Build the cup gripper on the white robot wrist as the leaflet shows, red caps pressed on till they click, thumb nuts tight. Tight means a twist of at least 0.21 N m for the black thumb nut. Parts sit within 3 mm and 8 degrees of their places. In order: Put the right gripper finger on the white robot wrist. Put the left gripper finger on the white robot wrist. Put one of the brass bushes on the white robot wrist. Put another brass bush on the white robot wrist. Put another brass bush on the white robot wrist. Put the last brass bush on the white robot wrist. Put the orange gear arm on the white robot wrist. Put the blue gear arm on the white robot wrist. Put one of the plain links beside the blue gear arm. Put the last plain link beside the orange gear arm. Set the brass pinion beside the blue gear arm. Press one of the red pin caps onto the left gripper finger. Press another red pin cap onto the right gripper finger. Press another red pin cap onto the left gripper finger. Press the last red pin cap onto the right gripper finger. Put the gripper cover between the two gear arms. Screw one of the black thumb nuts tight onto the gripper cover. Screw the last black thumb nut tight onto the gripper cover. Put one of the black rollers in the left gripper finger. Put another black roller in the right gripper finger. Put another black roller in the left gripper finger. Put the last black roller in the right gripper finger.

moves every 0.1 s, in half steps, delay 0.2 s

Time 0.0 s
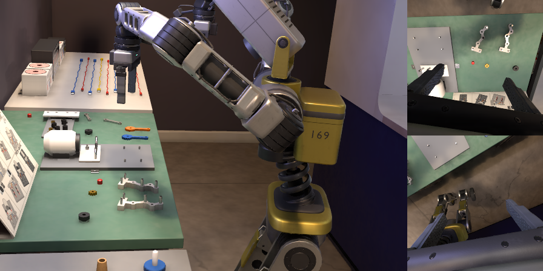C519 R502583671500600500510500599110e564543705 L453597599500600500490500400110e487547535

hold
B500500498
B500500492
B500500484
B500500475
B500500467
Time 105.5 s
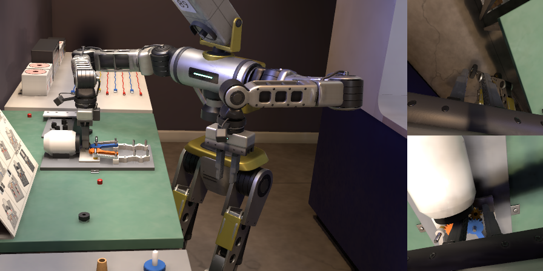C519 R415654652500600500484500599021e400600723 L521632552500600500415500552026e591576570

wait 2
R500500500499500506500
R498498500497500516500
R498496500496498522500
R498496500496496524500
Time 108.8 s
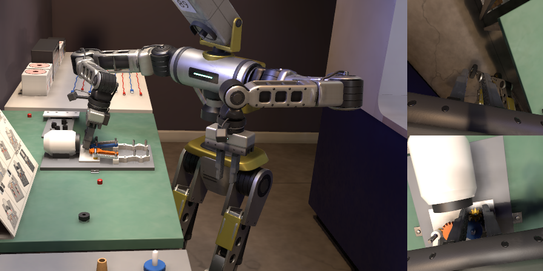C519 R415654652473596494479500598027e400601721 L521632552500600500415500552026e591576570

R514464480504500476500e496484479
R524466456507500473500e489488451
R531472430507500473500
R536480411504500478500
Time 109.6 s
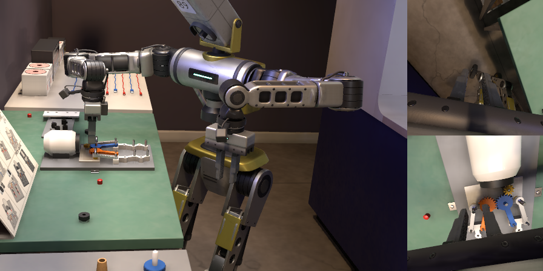C519 R424643631499600500479500598027e398599697 L521632552500600500415500552026e591576570

R534514401
R527532416
R522548435
R513554462
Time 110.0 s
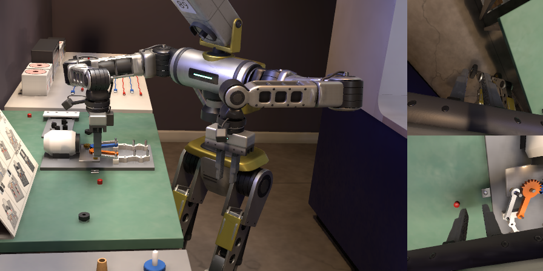C519 R432644609500600501480499598027e404600674 L521632552500600500415500552026e591576570

R505550485
R499530496
hold
hold
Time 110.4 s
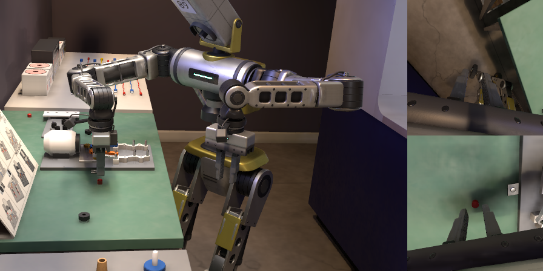C519 R436655599500600500480500598027e410604666 L521632551500600500415500552026e591576570

hold
R498510502
R497520504
R497524504
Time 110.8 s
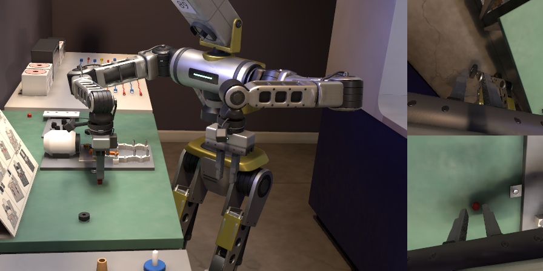C519 R436656599500600500480500598027e409605666 L521632552500600500415500552026e591576570

R500524502
R500516500
hold
hold
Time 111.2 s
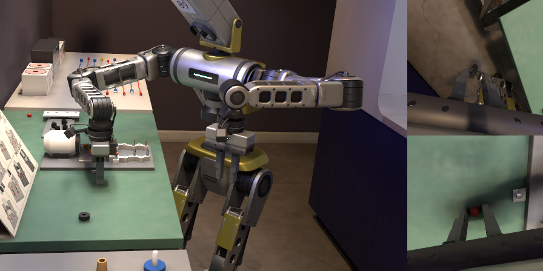C519 R435661600500600500480500598027e409607667 L521632552500600500415500552026e591576570

R500500500500500500479
hold
hold
hold
hold
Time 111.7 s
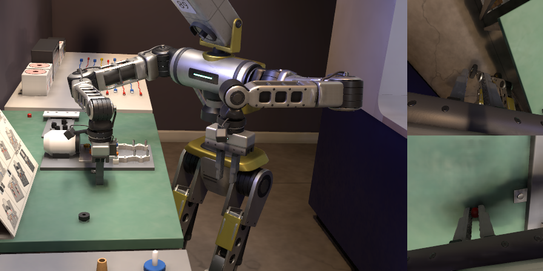C519 R435661599500600500480500598013e410607667 L521632552500600500415500552026e591576570

hold
R500498500
R500488500
R500476500
R502464502
R503454509
R505444527
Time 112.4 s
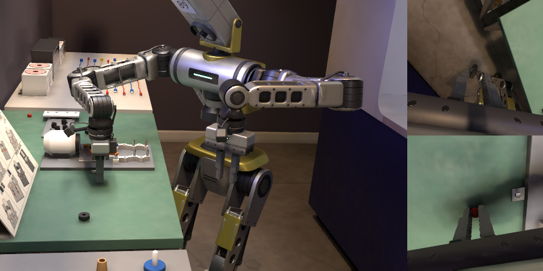C519 R435659600500600500480500598014e409606667 L521632552500600500415500552026e591576570

R511442549
R517458576
R519478595
R519496595
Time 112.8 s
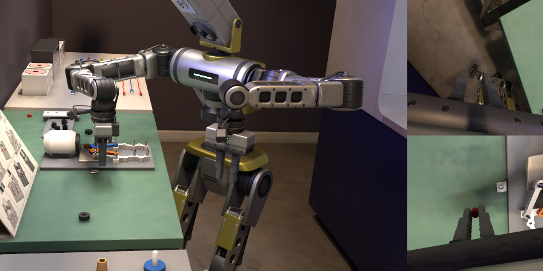C519 R437647606500600499479501598014e406601671 L521632551500600500415500552026e591576570

R519510587
R515520564502500498500
R509526540
R505518519
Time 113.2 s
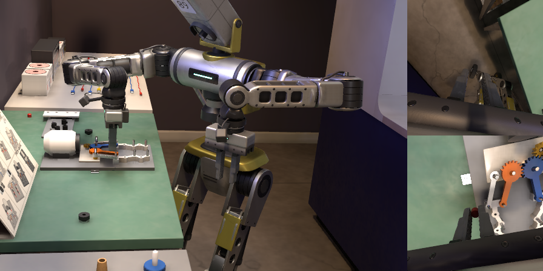C519 R441645626499600499479501598014e401601685 L521632552500600500415500552026e591576570

hold
R500502500
hold
hold
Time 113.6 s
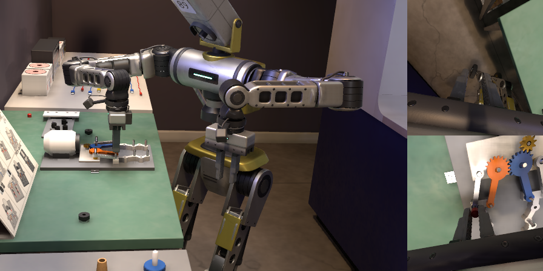C519 R442648631500600500479500598014e400603689 L521632552500600500415500552026e591576570

hold
R500504500
R500508500
R500512498
R500514498
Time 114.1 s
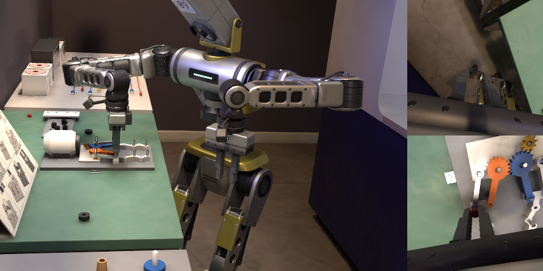C519 R442649631500600500479500598014e400603689 L521632552500600500415500552026e591576570

R500516500
R500514500
R500512500
R500514500
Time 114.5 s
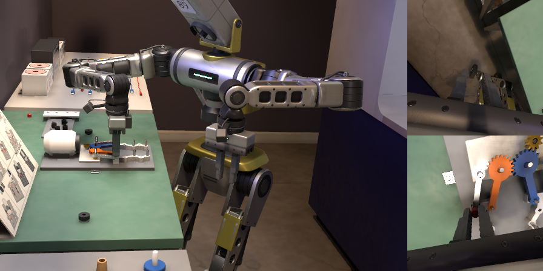C519 R442652631500600500479500598014e400605689 L521632552500600500415500552026e591576570

R500514500
hold
R500508500
R500502502
R500500500
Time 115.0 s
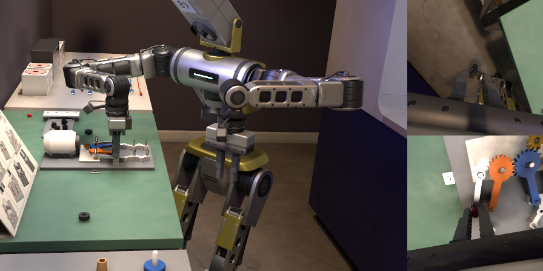C519 R442652631500600500479500598014e400605689 L522632552500600500415500552026e591576570

hold
R500500500
hold
R500500500500500500515
hold
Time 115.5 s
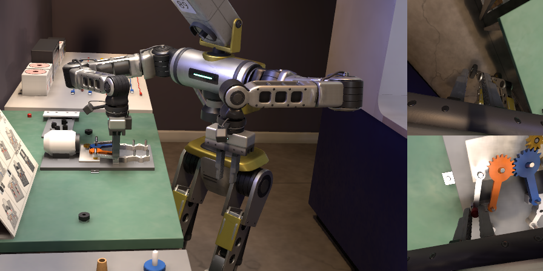C519 R442652631500600500479500598014e400605689 L521632552500600500415500552026e591576570

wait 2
R500498500
R500488500
R500474500
R495460503500502500500
